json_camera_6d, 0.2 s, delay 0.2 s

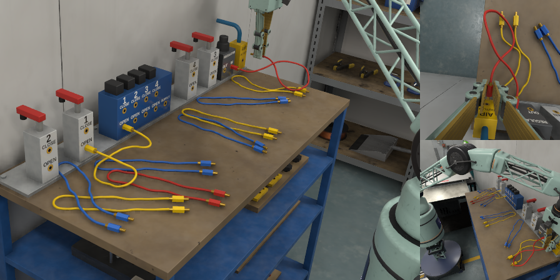R 183 -325 2118, -8 88 47, -53 36 -77, 14. Base. Camera 823, 9 -87 -48
{"arm": {"position": [0.183, -0.325, 2.118], "rotation": [0.843, 0.312, -0.439, -0.532, 0.358, -0.767], "gripper": 0.014}, "base": [0.000, 0.000, 0.000]}

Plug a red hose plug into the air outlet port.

{"arm": {"position": [0.165, -0.301, 2.143], "rotation": [0.849, 0.319, -0.421, -0.521, 0.373, -0.767], "gripper": 0.000}, "base": [0.000, 0.000, 0.000]}
